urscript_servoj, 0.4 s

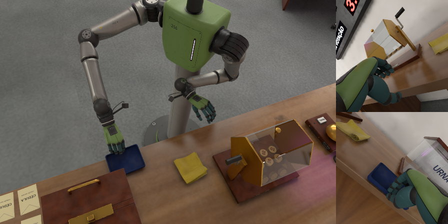R joints 80 26 -107 79 108 -16 -29, 607 24 34, 13 24 -96, 41 87 27, 0, tips 15 41 123, 19 56 126, 4 56 125, -12 53 121, -27 53 110. L joints -32 0 -35 128 -97 -108 82, 223 257 45, 12 63 -76, -16 -75 -64, 54, tips 15 -12 124, 21 -81 125, 4 -81 125, -13 -82 122, -28 -84 110. Camera 928 447 1094, -49 -29 -82, -59 81 6
servoj([1.3883, 0.4470, -1.8748, 1.3787, 1.8894, -0.2760, -0.5074]) # right
rq_move(255) # right
set_thumb([0.015, 0.041, 0.123]) # right
set_index([0.019, 0.056, 0.126]) # right
set_middle([0.004, 0.056, 0.125]) # right
set_ring([-0.012, 0.053, 0.121]) # right
set_little([-0.027, 0.053, 0.110]) # right
servoj([-0.5542, 0.0080, -0.6129, 2.2390, -1.7005, -1.8828, 1.4293]) # left
rq_move(111) # left
set_thumb([0.015, -0.012, 0.124]) # left
set_index([0.021, -0.081, 0.125]) # left
set_middle([0.004, -0.081, 0.125]) # left
set_ring([-0.013, -0.082, 0.122]) # left
set_little([-0.028, -0.084, 0.110]) # left

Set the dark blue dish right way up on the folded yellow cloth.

servoj([1.3174, 0.4882, -1.7821, 1.4055, 1.9176, -0.2510, -0.6010]) # right
set_thumb([0.017, 0.070, 0.108]) # right
set_index([0.020, 0.034, 0.116]) # right
set_middle([0.004, 0.048, 0.121]) # right
set_ring([-0.012, 0.051, 0.120]) # right
set_middle([0.004, -0.082, 0.125]) # left
